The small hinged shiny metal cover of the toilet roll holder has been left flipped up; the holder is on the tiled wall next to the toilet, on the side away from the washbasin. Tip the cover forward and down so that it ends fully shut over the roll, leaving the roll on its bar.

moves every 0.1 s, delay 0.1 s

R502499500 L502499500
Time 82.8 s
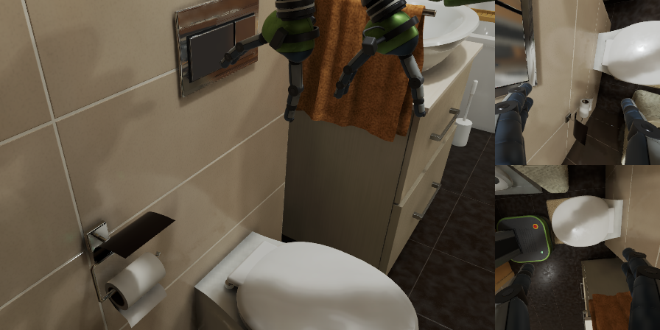C533 R563579433500600500418500557126t500425646i512574647m488574647e632500435 L509573431461588527572548450126t500575645i512426647m488426647e590510375

L494496492501499501500
L481491481503498503500
L469486468505496505500
L464484460506496506500
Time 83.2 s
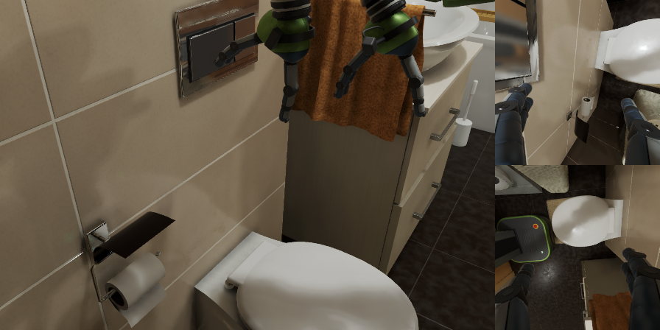C533 R563579433500600500418500557126t500425646i512574647m488574647e632500435 L507572429460587528572549451126t500575645i512426647m488426647e589510374

L464483456506495507500
L465483455505496507500
L467482454505495508500
L468481453504496508500
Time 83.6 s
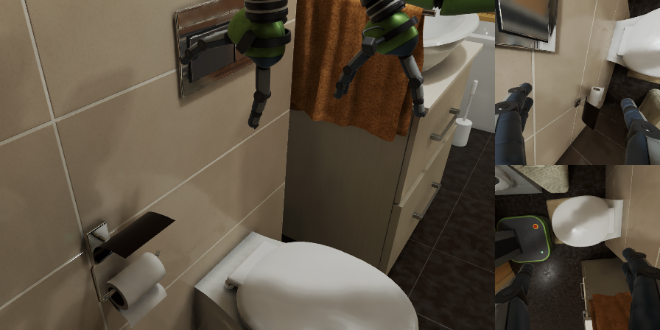C533 R563579432500600500418500557126t500425646i512574647m488574647e632500435 L492566413451581532570558459126t500575645i512426647m488426647e586512366

L471481451504495508500
L472480450503495508500
L475480449503495508500
L477480449503496508500
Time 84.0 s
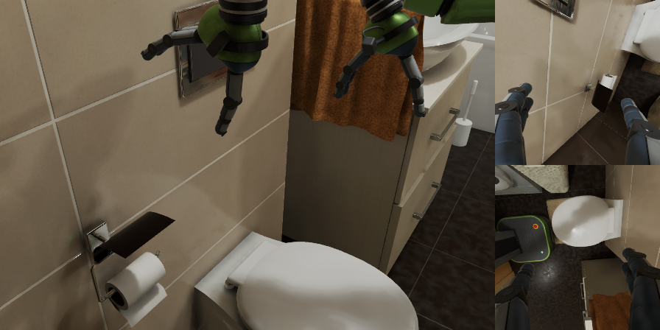C533 R563579433500600500418500557126t500425646i512574647m488574647e632500435 L481560396442575533566566466126t500575645i512426647m488426647e584513358

L480481451502496508500
L482482454502496508500
L488487466501497506500
L495492481
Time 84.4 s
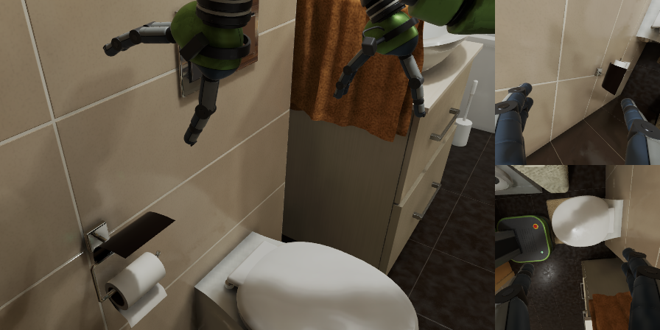C533 R563579433500600500418500557126t500425646i512574647m488574647e632500435 L473553380434568532562573471126t500575645i512426647m488426647e584514351

hold
hold
hold
hold
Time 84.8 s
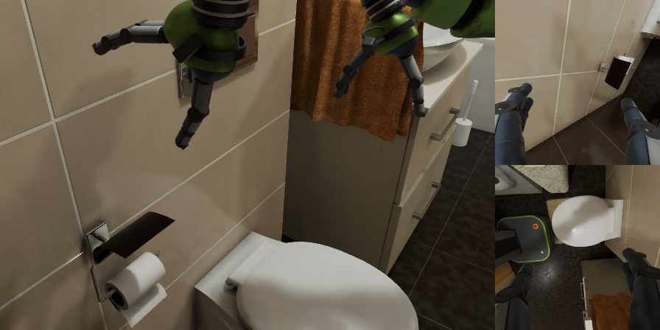C533 R563579433500600500418500557126t500425646i512574647m488574647e632500436 L472552377433567532560574471126t500575645i512426647m488426647e584514349

hold
L502498500
L503498500
hold
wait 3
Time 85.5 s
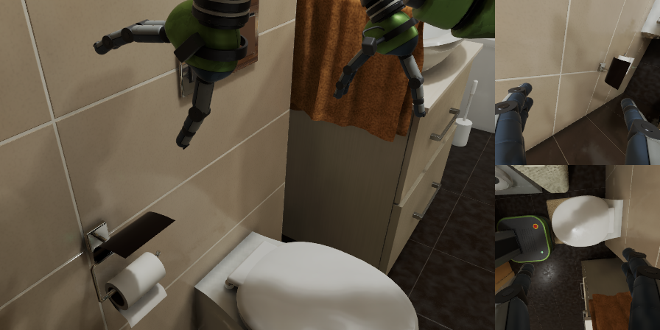C533 R563579433500600500418500557126t500425646i512574647m488574647e632500435 L473552377433567532560574471126t500575645i512426647m488426647e584515349

R502501500 L502500500
R502505500e498504501 L502504500e498504501
R503510500e498510501 L502510500e498510501
R503516500e499518501 L501517500e497517501
R502521500e498520501 L501521501e498521501
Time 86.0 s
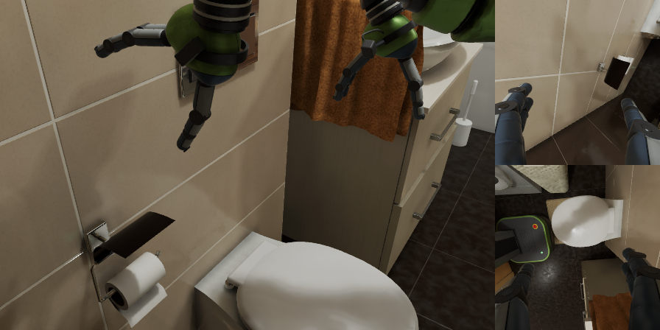C533 R563580433500600500418500557126t500425646i512574647m488574647e632502435 L473553377433567532560574471126t500575645i512426647m488426647e584516349

R502526500e496521501 L501526501e498524501
R502531500e495520501 L502530500e499526501
R502530500e495520501 L502530500e499526500
R502528500e496521501 L502528500e499525500
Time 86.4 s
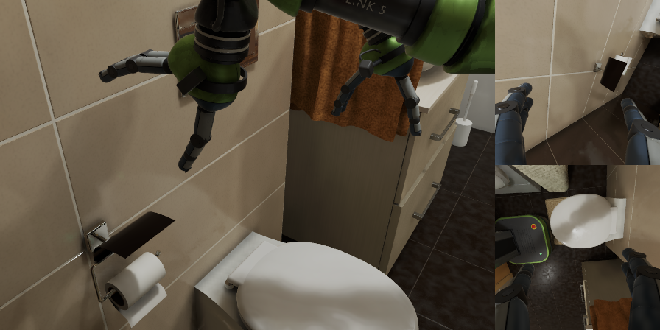C533 R563589433500600500418500557126t500425646i512574647m488574647e632510435 L473563377433567532560574471126t500575645i512426647m488426647e584525349

R502525501e497523501 L501525500e498524501
R502525501e498523501 L502524500e498524501
R502525501e497523501 L502525500e498525501
R502526500e497523501 L502526500e498525501
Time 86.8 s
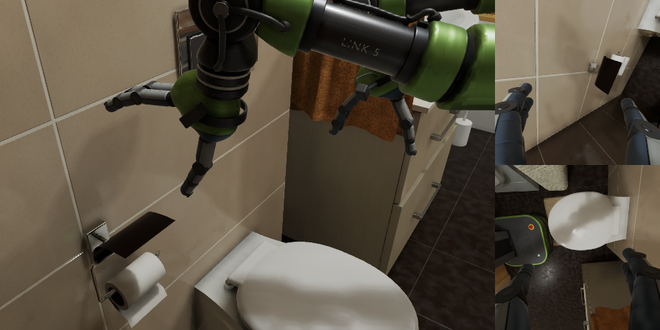C533 R563599433500600500418500557126t500425646i512574647m488574647e632518436 L473573377433567532560574471126t500575645i512426647m488426647e584534349

R502525500e498524500 L501525500e498525501
R502525500e498524500 L501525500e498525501
R502526500e497523500 L501525500e498525501
R502525500e498523500 L502525500e498525501
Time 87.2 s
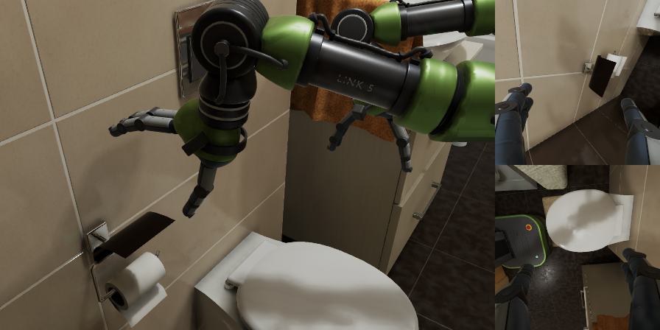C533 R563609433500600500418500557126t500425646i512574647m488574647e632528436 L473582377433567532560574471126t500575645i512426647m488426647e584543349

R502526500e497523500 L502526500e498525501
R502526500e497523500 L502526501e498525501
R502525500e498524500 L502525501e498525501
R502525500e498524500 L501525501e498525501
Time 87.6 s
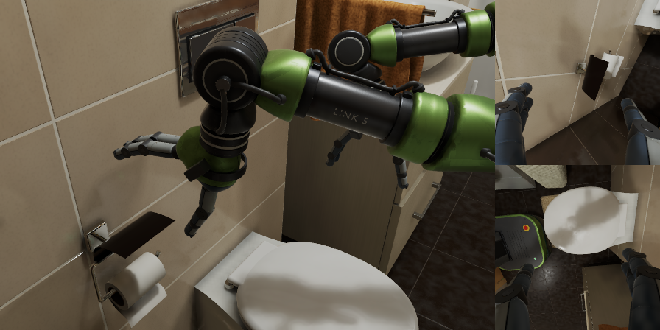C533 R563618433500600500418500557126t500425646i512574647m488574647e631537436 L473591377433567532561574471126t500575645i512426647m488426647e584552349

R502525500e498524500 L501525500e498525501
R502525500e498524501 L501525500e498525500
R502525500e498524501 L502525500e498526500
R502525500e498524501 L502525500e499526500
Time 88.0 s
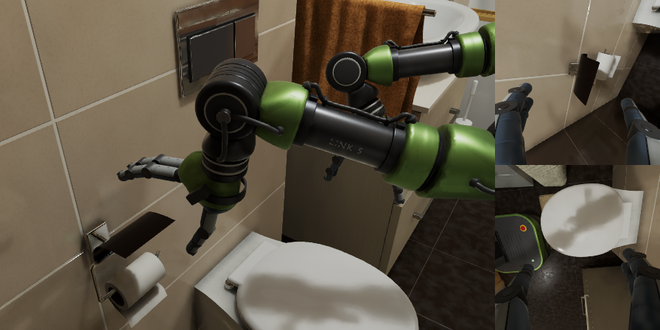C533 R563627433500600500418500557126t500425646i512574647m488574647e632546436 L473601377433567532560574471126t500575645i512426647m488426647e584561349

R502525500e498524501 L502525500e498525500
R502526500e497523501 L501526500e498525500
R502526500e498523501 L501525500e498525501
R502525500e498524501 L501524500e498525501
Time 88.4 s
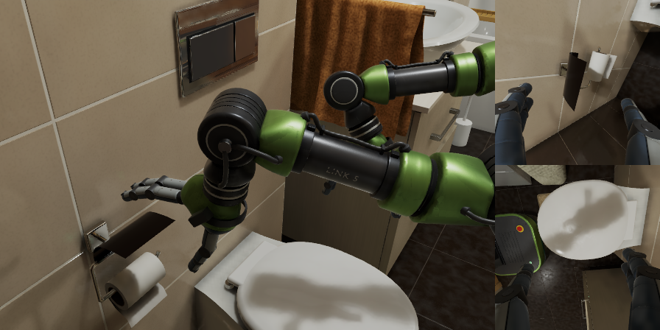C533 R563635433500600500418500557126t500425646i512574647m488574647e632555436 L473608377433567532560574471126t500575645i512426647m488426647e584571349

R502521500e500527500 L501521500e498525501
R502516500e501525500 L502516500e498522501
R502511500e500517500 L501511500e498515501
Re499507501
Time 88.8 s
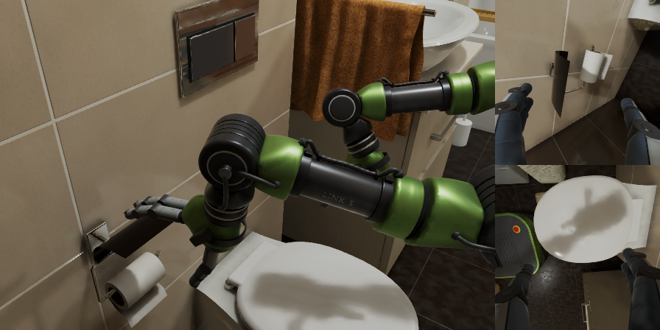C533 R563644433500600500418500557126t500425646i512574647m488574647e632565435 L473618377433567532561574471126t500575645i512426647m488426647e584580349

hold
L502500500
hold
hold
hold
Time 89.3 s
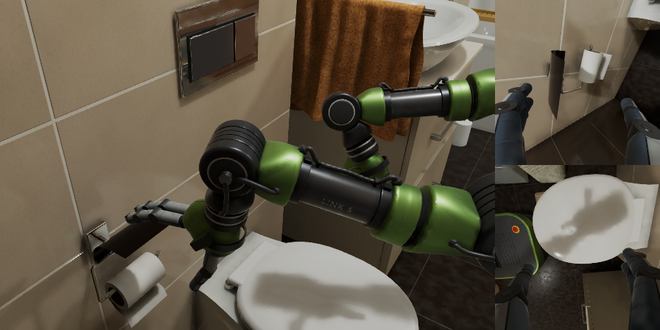C533 R563646433500600500418500557126t500425646i512574647m488574647e632568435 L473619377433567532560574471126t500575645i512426647m488426647e584582349

L502510502
L503520503
L505527501
L508526497499500499500
L513527493
